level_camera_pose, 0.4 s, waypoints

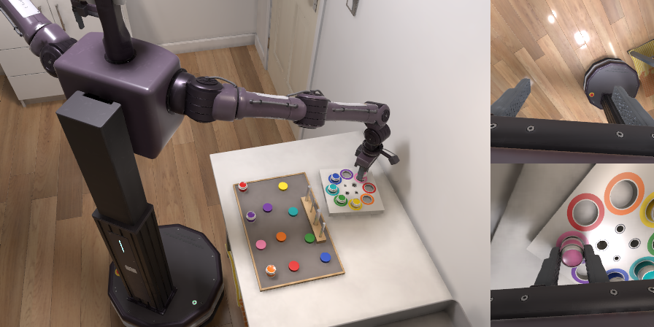R 451 1245 992, 0 100 0, -62 0 -78, 31. L -554 959 1446, 0 100 0, 92 0 -38, 110. Base. Camera 1302, 1 77 64, 100 -2 0
R613811498500600500438500422031 L361740612500600500592500462110 B500500500

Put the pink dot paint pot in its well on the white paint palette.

R613814498500600500438500422022
